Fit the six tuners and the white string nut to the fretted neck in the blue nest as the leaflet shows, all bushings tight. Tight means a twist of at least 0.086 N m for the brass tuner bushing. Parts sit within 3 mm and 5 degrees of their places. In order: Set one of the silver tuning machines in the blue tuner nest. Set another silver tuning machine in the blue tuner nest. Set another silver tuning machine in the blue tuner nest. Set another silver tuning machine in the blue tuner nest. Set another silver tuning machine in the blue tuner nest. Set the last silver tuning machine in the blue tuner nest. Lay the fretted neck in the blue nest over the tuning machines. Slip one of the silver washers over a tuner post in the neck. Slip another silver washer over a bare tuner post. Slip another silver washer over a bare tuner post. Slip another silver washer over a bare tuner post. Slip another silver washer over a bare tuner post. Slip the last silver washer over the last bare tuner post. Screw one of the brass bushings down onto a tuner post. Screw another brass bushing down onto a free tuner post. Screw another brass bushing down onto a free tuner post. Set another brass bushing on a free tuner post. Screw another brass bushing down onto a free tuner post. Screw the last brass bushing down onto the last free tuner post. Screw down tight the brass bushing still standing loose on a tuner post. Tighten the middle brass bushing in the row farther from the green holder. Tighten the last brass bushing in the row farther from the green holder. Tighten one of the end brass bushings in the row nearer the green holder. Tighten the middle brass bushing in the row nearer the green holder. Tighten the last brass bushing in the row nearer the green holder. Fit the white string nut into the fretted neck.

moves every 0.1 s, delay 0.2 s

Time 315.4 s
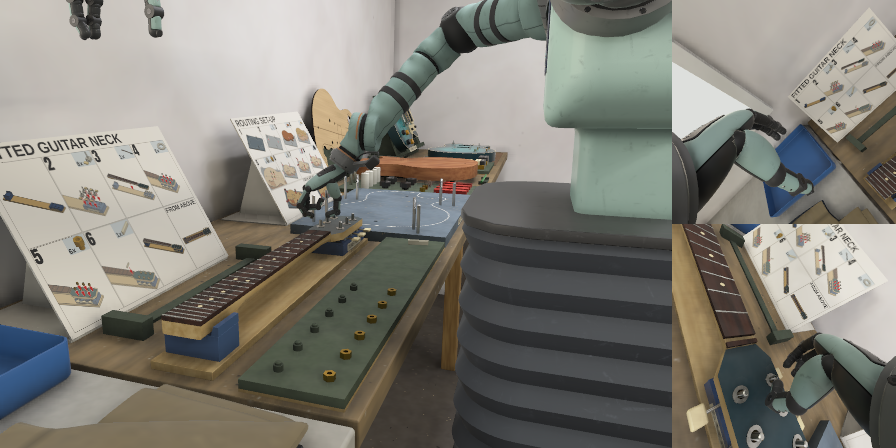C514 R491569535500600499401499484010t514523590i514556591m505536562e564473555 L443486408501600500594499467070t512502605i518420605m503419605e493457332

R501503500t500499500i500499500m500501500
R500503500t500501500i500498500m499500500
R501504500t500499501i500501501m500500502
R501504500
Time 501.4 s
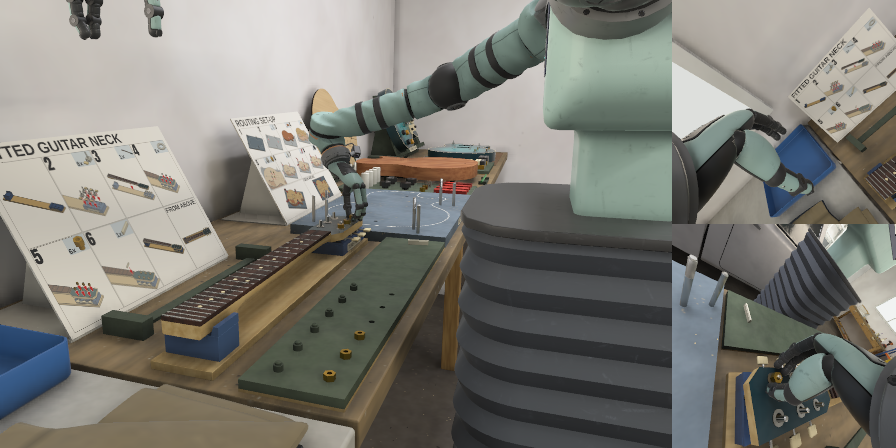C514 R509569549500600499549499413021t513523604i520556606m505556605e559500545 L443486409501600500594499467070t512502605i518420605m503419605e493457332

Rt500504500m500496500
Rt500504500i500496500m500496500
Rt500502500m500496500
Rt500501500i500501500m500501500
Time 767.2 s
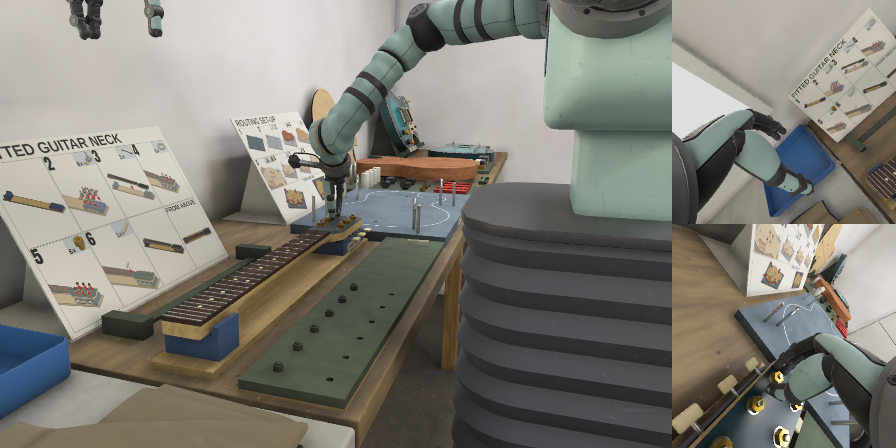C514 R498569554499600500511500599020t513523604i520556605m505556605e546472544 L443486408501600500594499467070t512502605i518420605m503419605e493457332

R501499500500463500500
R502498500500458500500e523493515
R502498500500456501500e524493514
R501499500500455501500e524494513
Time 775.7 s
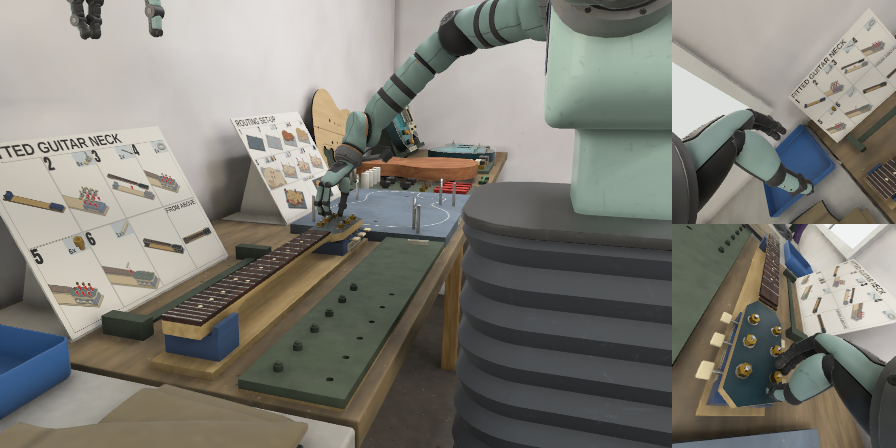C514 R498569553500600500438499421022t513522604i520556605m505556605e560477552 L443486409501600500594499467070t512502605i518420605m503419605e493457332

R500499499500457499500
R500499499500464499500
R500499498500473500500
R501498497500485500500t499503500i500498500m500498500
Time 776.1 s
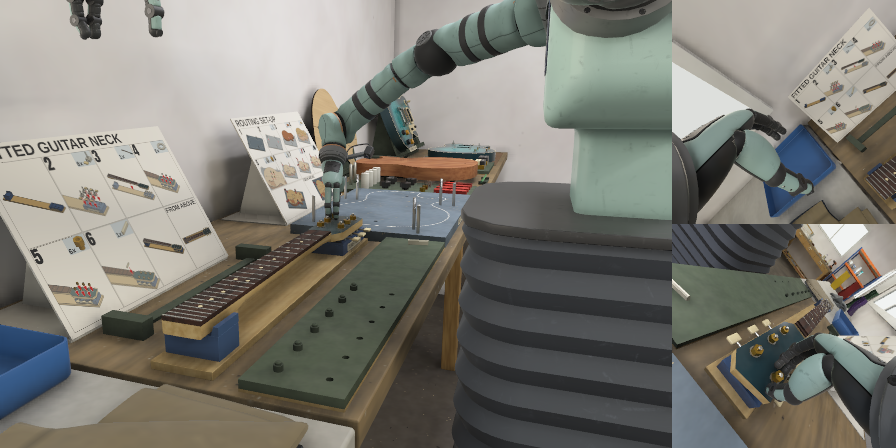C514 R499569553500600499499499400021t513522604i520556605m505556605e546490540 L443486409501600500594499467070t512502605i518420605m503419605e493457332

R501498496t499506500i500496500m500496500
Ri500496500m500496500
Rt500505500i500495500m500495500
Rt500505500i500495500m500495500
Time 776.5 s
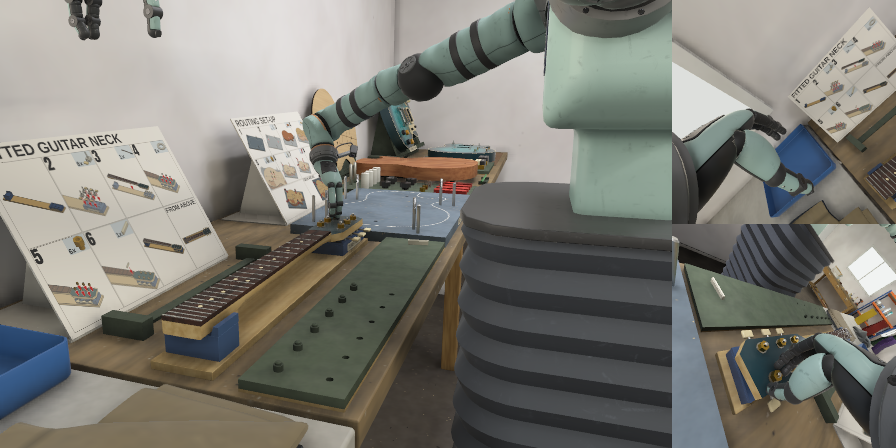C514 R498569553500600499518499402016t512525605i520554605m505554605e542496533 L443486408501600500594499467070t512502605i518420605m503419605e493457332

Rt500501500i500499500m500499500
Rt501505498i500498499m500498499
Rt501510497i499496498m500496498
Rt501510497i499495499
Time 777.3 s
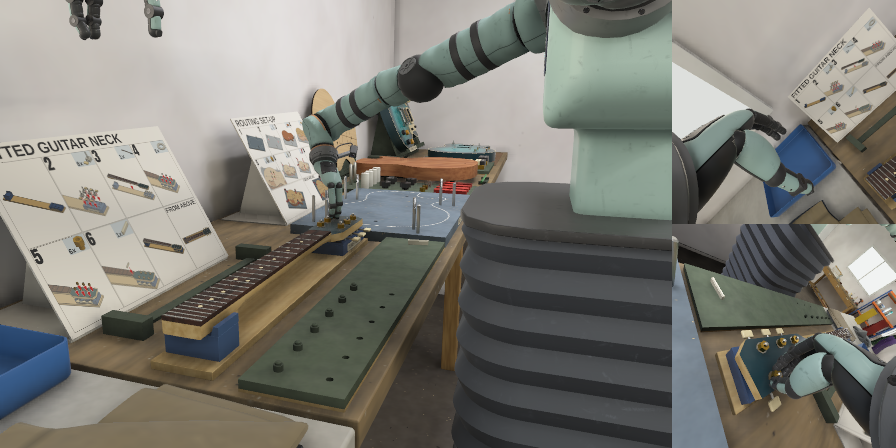C514 R498569553500600499518499402004t513532604i520549605m506549605e542496533 L443486409501600500594499467070t512502605i518420605m503419605e493457332

hold
Rt500505499i500498499m499498499
R503499500500506500500e506485514
R502499500500517500500e516471529
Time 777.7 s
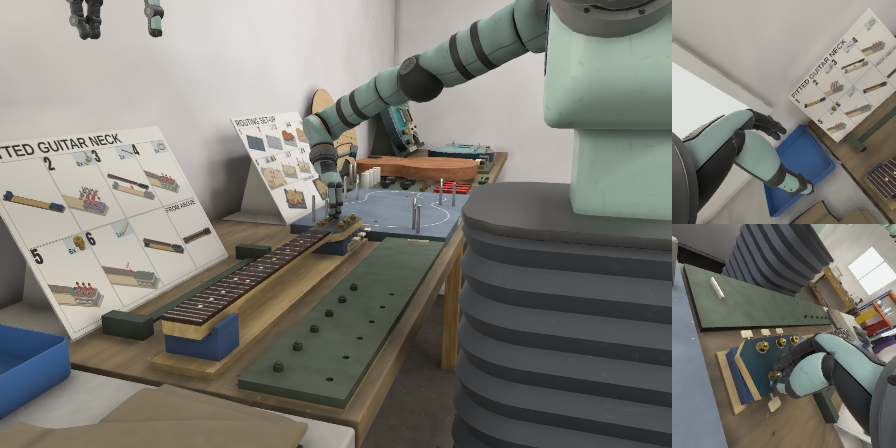C514 R498569553500600499518499402005t513531604i520548605m506549605e542496533 L443486408501600500594499467070t512502605i518420605m503419605e493457332

R502499499500530500500t500505498i499497499m500497499e526468535
R502498499500541500500t500505498e535469535
R502498499500548501500t501506498e539472531
R501498499500550501500i499497499m500497499
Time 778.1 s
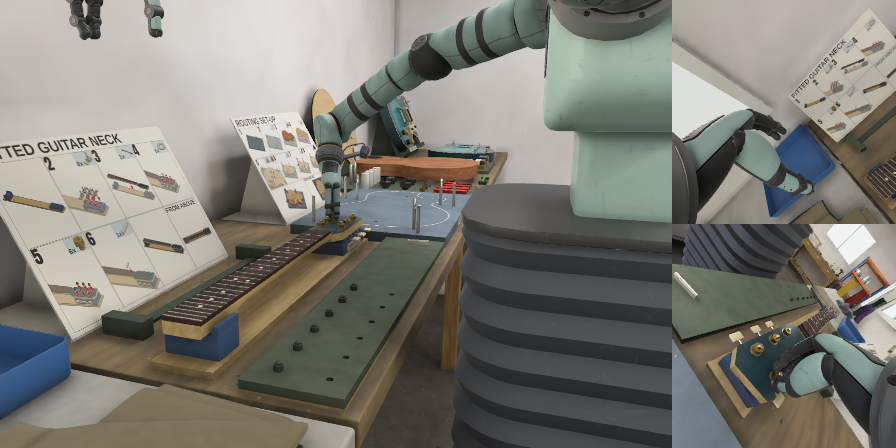C514 R498569553501600500475500403001t513534603i520547605m505547604e553483547 L443486408501600500594499467070t512502605i518420605m503419605e493457332

R501498498499550501500
R500498498499550501500t501506498
R500498498500550501500
R499498499500550501500
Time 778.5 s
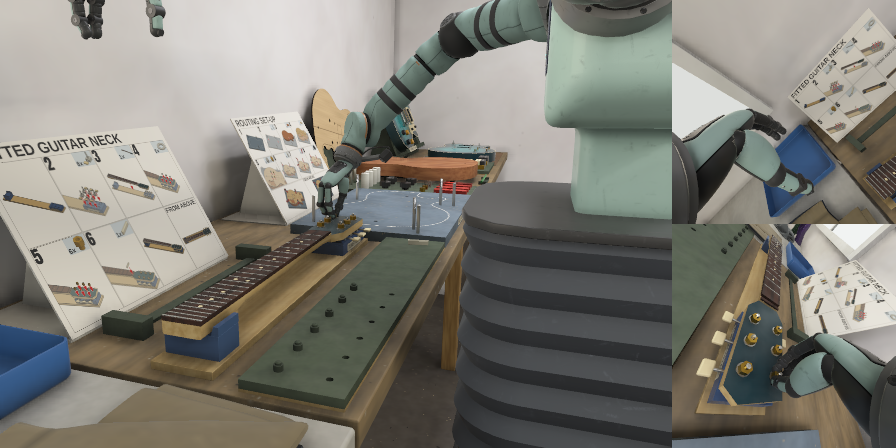C514 R498569553500600499415500447000t513534603i520547604m505545604e567473556 L444486409501600500594499467070t512502605i518420605m503419605e493457332

R499499499499550501500
R499498499500549500500
R499498499500549500500
R499499500501550500500
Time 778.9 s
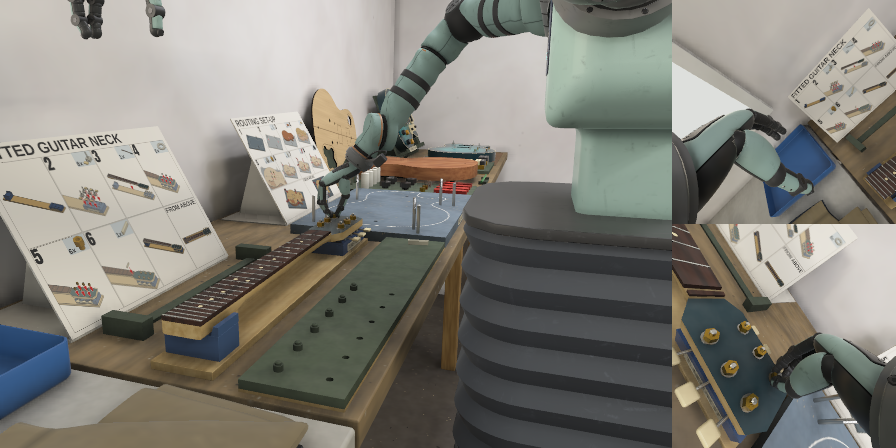C514 R498569553499600499402499521002t513532604i520547604m504546604e565465555 L443486409501600500594499467070t512502605i518420605m503419605e493457332

R499500500501549499500e482510492
R499500500500549499500e480512490
R499500500500549500500e473510485
R499499500501550500500e470508481
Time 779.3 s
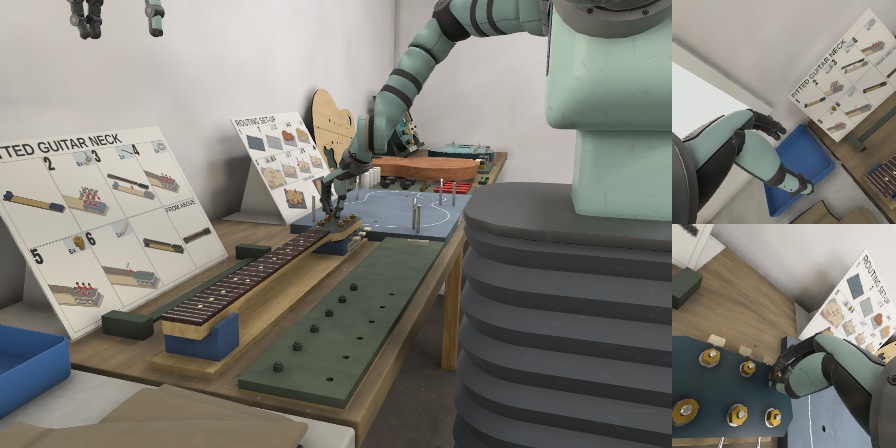C514 R498569553499600499444500583001t513533604i520547604m504546604e558468552 L443487408501600500594499467070t512502605i518420605m503419605e493457332

R500498500501545500500e473509482
R500498500500535499500e479507485
R500498500500523499500
Ri500497499
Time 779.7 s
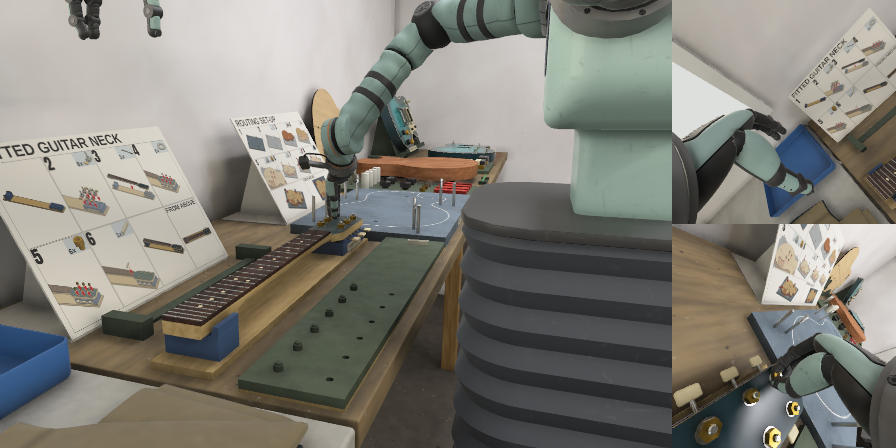C514 R498569553499600500506500600000t512533604i519547604m505546604e547471545 L443487408501600500594499467070t512502605i518420605m503419605e493457332

Rt502505499i500498500
hold
hold
Rt501503499m500499499
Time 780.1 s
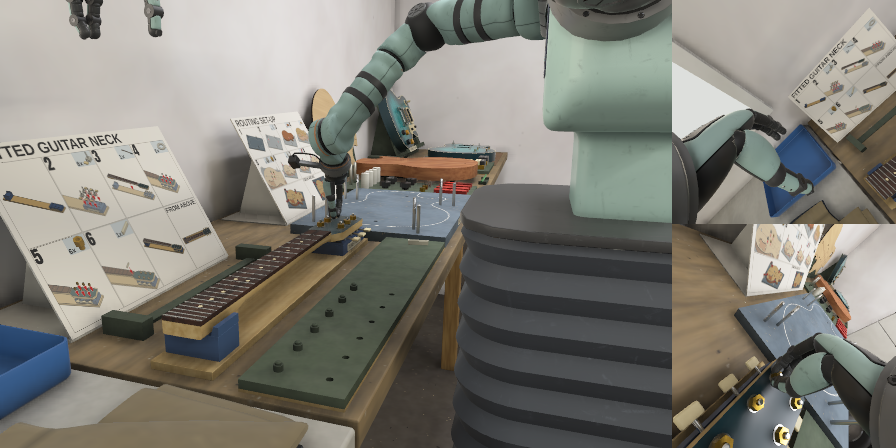C514 R498569553500600500515500599000t512533604i520546605m505546604e546472543 L443486408501600500594499467070t512502605i518420605m503419605e493457332

Rt499500500i500500499m500501500
Rt499499500i500501500
Rt499498500i500502500m500502500
Rt500498499i500503500m500503500
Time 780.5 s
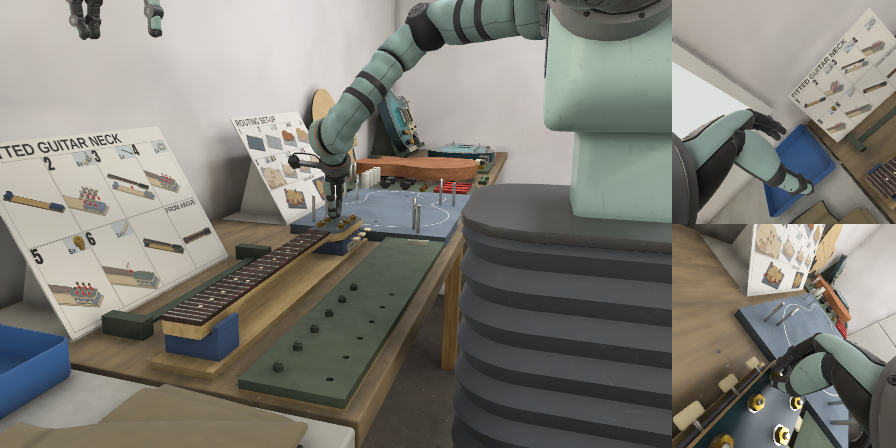C514 R498569553500600500515500599002t512532604i520546604m505547604e546472543 L443486408501600500594499467070t512502605i518420605m503419605e493457332

Rt500497499i500504500m500504500
Rt500492500i500507500m500508500
Ri500506501m500507501
Rt501494501i500505501m501505501
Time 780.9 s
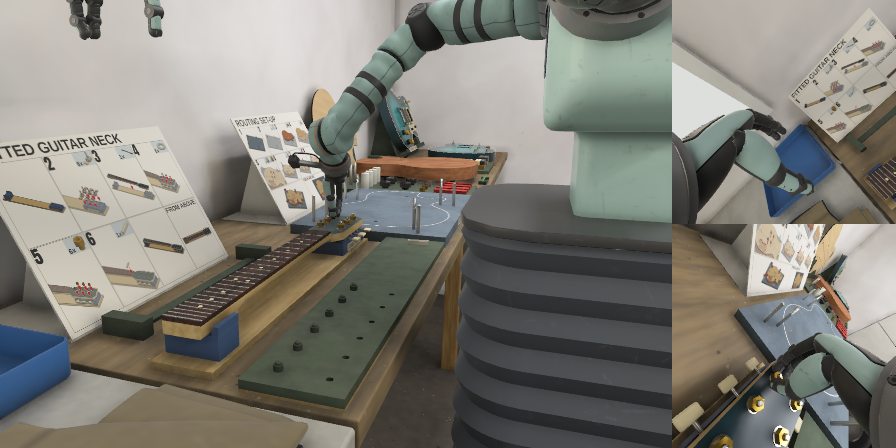C514 R498569554500600500515500599010t512529603i520551605m505551604e546472544 L443486409501600500594499467070t512502605i518420605m503419605e493457332

hold
R501499500500495500500
R501499500500485500500
R502499500500473501500
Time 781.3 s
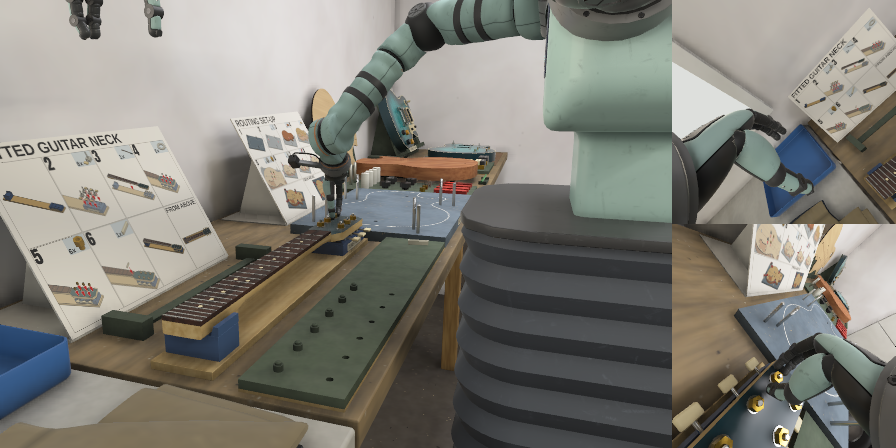C514 R498569554500600500512500599020t513523604i520556605m506556605e546472544 L443486408501600500594499467070t512502605i518420605m503419605e493457332

R502499500500463501500
R501498500500457500500e523494515
R501498500500456500500e524493514
R501499500500455501500e524494513
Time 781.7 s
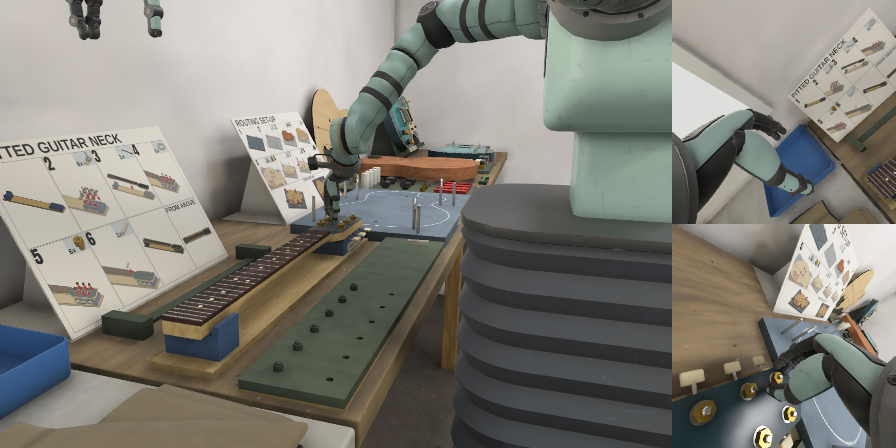C514 R498569554500600500460500592021t513523604i520556606m506556605e554469550 L443486408501600500594499467070t512502605i518420605m503419605e493457332

R501499500499455501500e523495511
R502499500499455500500e520496509
R502499500500455501500e515497506
R502500500500456501500e510502504
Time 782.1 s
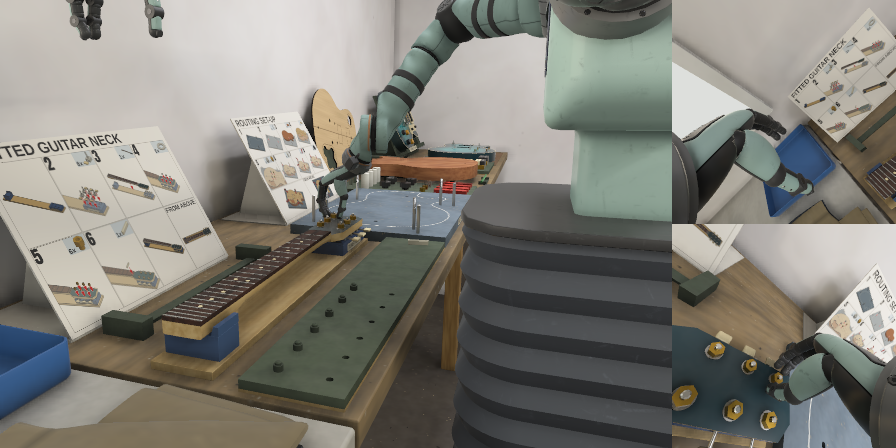C514 R498569553500600500411500546021t513523604i520556606m506556605e564466555 L443486408501600500594499467070t512502605i518420605m503419605e493457332

R501498500499456500500
R501499500499455500500
R501499501500455500500
R501499501500455500500
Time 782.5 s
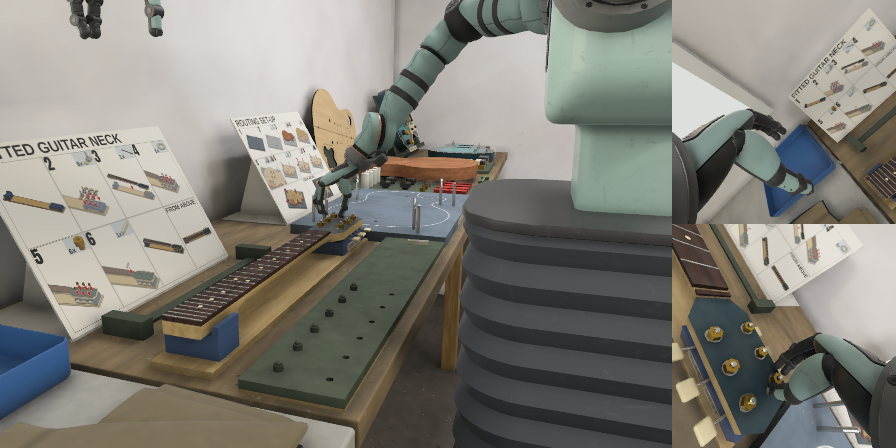C514 R498569553500600500402499479021t513523604i520556606m506556605e568468556 L443486409501600500594499467070t512502605i518420605m503419605e493456332

R501499500499456500500
R501499499499456500500
R501499499500456500500
R501499499500456500500
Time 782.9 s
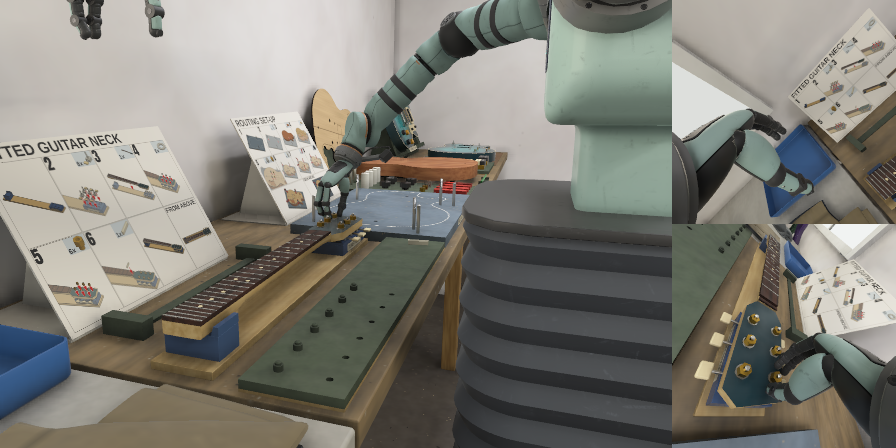C514 R498569553500600499438499422021t513523604i520556606m506556605e562477553 L443486409501600500594499467070t512502605i518420605m503419605e493456332

R500499500500456500500e460526470
R500499500501460500500e462529466
R499499499501468499500e470537463
R500499497500479499500t499505500i500494500m500495500e479536465
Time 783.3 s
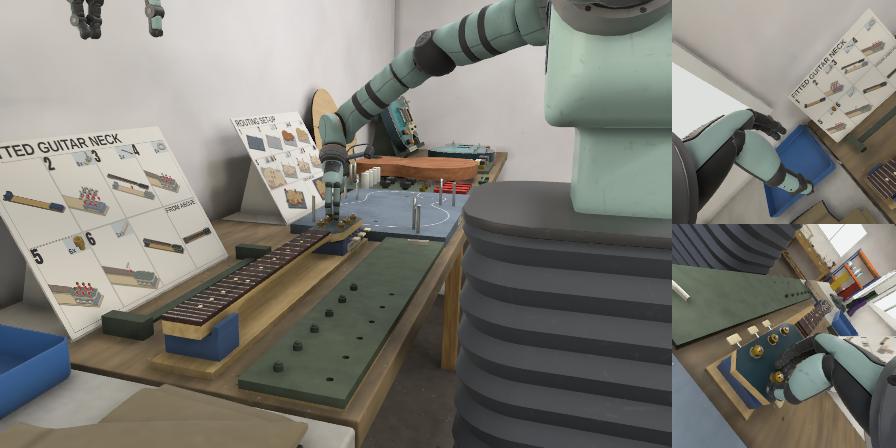C514 R499569553500600499499499400020t513523604i520556606m506556605e547487542 L443487409501600500594499467070t512502605i518420605m503419605e493457332

R501499496500491500500e490521480
Rt500505500i500494500m500495500e497507492
Rt500505500i500495500m500495500
Rt500502499i500498499m500499499
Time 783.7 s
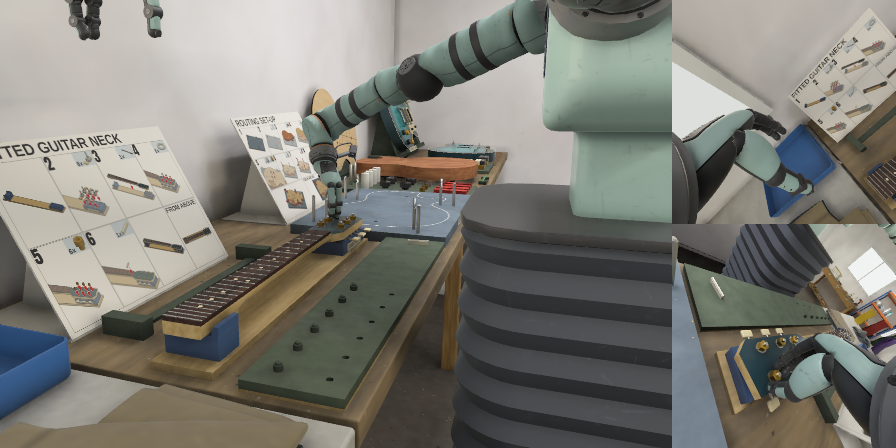C514 R498569553500600499518499402012t513527605i520551606m506551605e542496533 L443486408501600500594499467070t512502605i518420605m503419605e493457332

Rt501507498i499495499m500497499
Rt501511497i499493498m499495498
Rt501510497i499494498
R502498499t500506498i499496499m500497499
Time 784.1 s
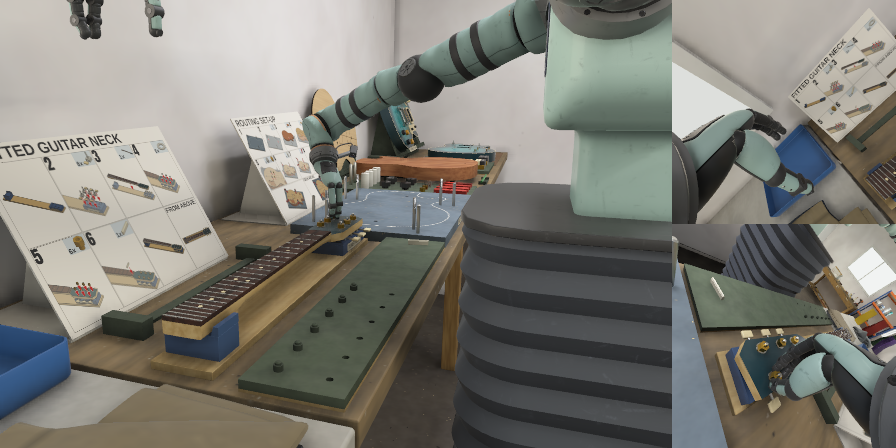C514 R498569553500600499518499402003t513532603i520547605m505548604e542496533 L443486409501600500594499467070t512502605i518420605m503419605e493457332

Rt500506498m500498499
hold
Ri499495498m500498499
hold
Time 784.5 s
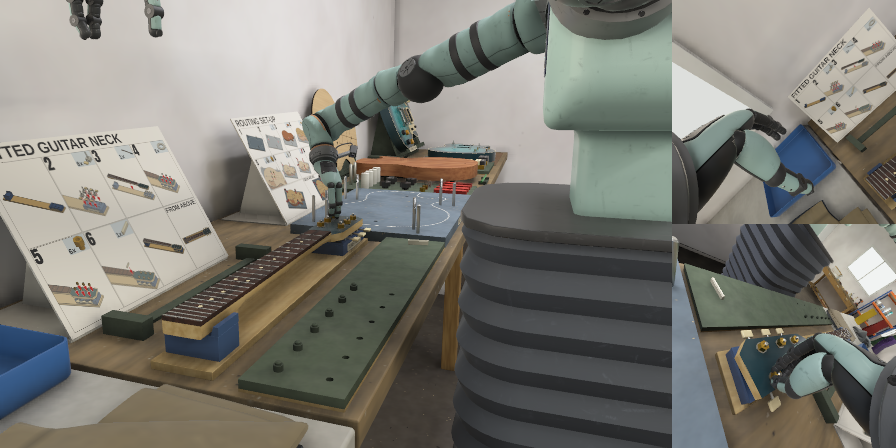C514 R498569553500600499518499402000t513534603i520547605m505546604e542497533 L443486409501600500594499467070t512502605i518420605m503419605e493457332

hold
Rt500503499i500498499m500499500
Rt500502499
R502498499500502500500e502495504
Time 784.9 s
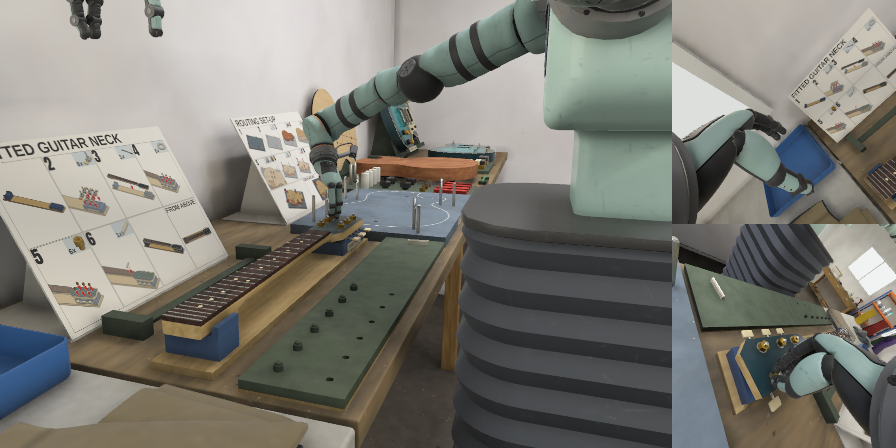C514 R498569553500600499518499402000t513534603i520545605m505546604e542497533 L443486409501600500594499467070t512502605i518420605m503419605e493457332

R502499499500511500500e510477521
R502499499501523500500m500501500e520467532
R502498499500535500500t500505499m500499500e531467535
R502498499499545501500t500508498i498496499m500498499e537470533
